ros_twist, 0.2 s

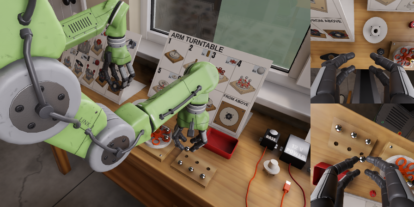R 457 -219 834, 0 0 -100, -50 87 -1, 17, tips 18 -16 146, 18 17 146, -18 13 146, -18 -13 146. L 448 101 927, 0 0 -100, 9 -100 0, 35, tips 19 26 147, 18 -26 147, -18 -26 147, -18 25 147. Base. Camera -8 -455 1389, 61 50 -62, 66 -75 4

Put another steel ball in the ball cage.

right_twist: {linear: {x: 0.027, y: 0.074, z: 0.073}, angular: {x: 0.00, y: 0.00, z: 0.04}}
right_gripper: {position: 0.014}
right_thumb: {thumb_x: 0.000, thumb_y: 0.000, thumb_z: 0.000}
right_index: {index_x: 0.000, index_y: 0.000, index_z: 0.000}
right_middle: {middle_x: 0.000, middle_y: 0.000, middle_z: 0.000}
right_ring: {ring_x: 0.000, ring_y: 0.000, ring_z: 0.000}
left_twist: {linear: {x: 0.000, y: 0.000, z: 0.000}, angular: {x: 0.00, y: 0.00, z: 0.00}}
left_gripper: {position: 0.035}
left_thumb: {thumb_x: 0.000, thumb_y: 0.000, thumb_z: 0.000}
left_index: {index_x: 0.000, index_y: 0.000, index_z: 0.000}
left_middle: {middle_x: 0.000, middle_y: 0.000, middle_z: 0.000}
left_ring: {ring_x: 0.000, ring_y: 0.000, ring_z: 0.000}
cmd_vel: {linear: {x: 0.000, y: 0.000}, angular: {z: 0.00}}
